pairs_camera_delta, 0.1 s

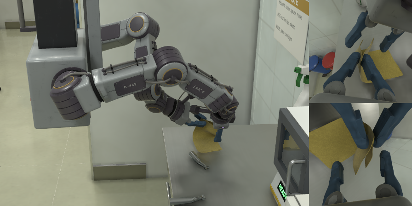R 205 82 1548, -5 48 88, -8 -88 47, 68. L 159 61 1553, 86 38 35, -12 80 -58, 2. Base. Camera 773, -1 -91 -41

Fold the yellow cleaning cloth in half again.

L: grip=+2 | base forward=+0 left=+0 turn_left=+0.0
